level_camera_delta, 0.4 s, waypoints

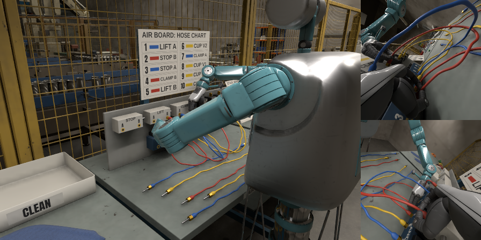R 76 363 1228, -1 100 1, -71 0 -70, 0, tips 19 36 106, 19 52 108, 7 44 64. L 14 491 1170, 8 87 49, -65 41 -64, 0, tips 18 -36 106, 20 -53 107, 7 -44 64. Base. Camera 541, 0 30 95, 100 0 0

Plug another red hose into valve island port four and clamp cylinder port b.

R506486494500500500510t499493501i499513500m500499509 L505484494499500500510t499507501i498488500m500500507 B500500500
